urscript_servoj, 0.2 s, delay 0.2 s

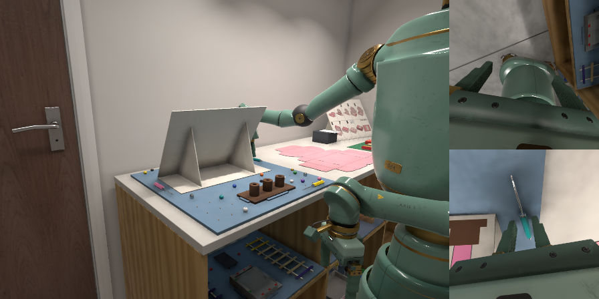R joints 42 35 24 48 137 142 -48, 414 -578 832, -17 19 -97, -73 -69 0, 28. L joints 5 1 -27 97 39 -117 66, 334 99 698, 0 0 -100, 0 -100 0, 110. Torso joints 343. Base. Camera 657 617 1142, -9 -97 -23, -100 10 0
servoj([0.7399, 0.6040, 0.4239, 0.8398, 2.3937, 2.4766, -0.8312]) # right
rq_move(190) # right
servoj([0.0812, 0.0098, -0.4737, 1.6935, 0.6756, -2.0384, 1.1557]) # left
rq_move(0) # left
set_torso([0.343])
set_base([0.000, 0.000, 0.0000])

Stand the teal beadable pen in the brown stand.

servoj([0.7487, 0.5942, 0.4422, 0.8155, 2.3941, 2.4372, -0.8149]) # right
